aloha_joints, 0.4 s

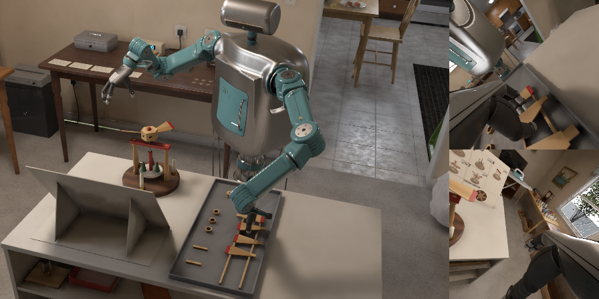R joints 42 44 -16 121 43 -102 33, 484 -295 230, 0 0 -100, 100 0 0, 96, tips 15 -12 123, 21 106 124, 4 106 125. L joints 80 67 -106 73 120 -86 -139, 345 449 33, -1 0 -100, 73 68 0, 27, tips 16 -26 124, 21 -67 125, 4 -68 126. Torso joints 355. Base. Camera 1205 1465 1157, -50 -69 -53, -83 56 6
[1.395, 1.162, -1.854, 1.270, 2.100, -1.508, -2.431, 0.28, 0.016, -0.026, 0.124, 0.021, -0.067, 0.125, 0.004, -0.068, 0.126, 0.724, 0.767, -0.281, 2.118, 0.744, -1.772, 0.573, 1.00, 0.015, -0.012, 0.123, 0.021, 0.106, 0.124, 0.004, 0.106, 0.125, 0.355, 0.000, 0.000, 0.000]

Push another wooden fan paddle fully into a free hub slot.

[1.470, 1.201, -1.865, 1.330, 2.099, -1.554, -2.387, 0.13, 0.016, -0.036, 0.122, 0.021, -0.061, 0.124, 0.004, -0.063, 0.124, 0.722, 0.767, -0.281, 2.117, 0.742, -1.770, 0.572, 1.00, 0.015, -0.012, 0.123, 0.021, 0.106, 0.124, 0.004, 0.106, 0.125, 0.356, 0.000, 0.000, 0.000]
